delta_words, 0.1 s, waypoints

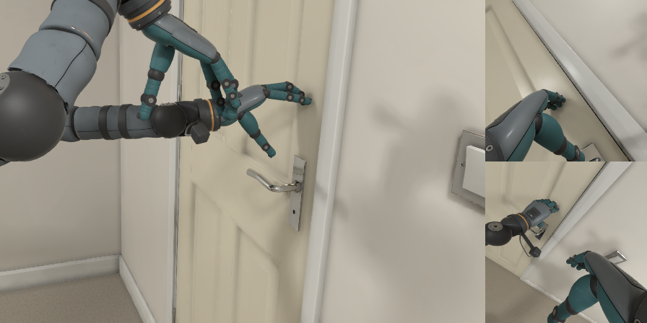R -70 165 735, 0 100 0, 90 0 43, 96, tips 15 -12 123, 21 106 124, 4 106 125, -13 107 122, -28 104 102. L 98 238 981, 82 51 26, -49 86 -14, 96, tips 15 12 123, 21 -106 124, 4 -101 125, -12 -101 123, -28 -104 102. Camera 1387, 2 31 95, 100 -6 0

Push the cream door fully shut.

R right 1 tipaway 0 L right 4 down 2 away 4 tipnear 1 tipleft 1t500499500i499501500m499489499r500489497l500500500
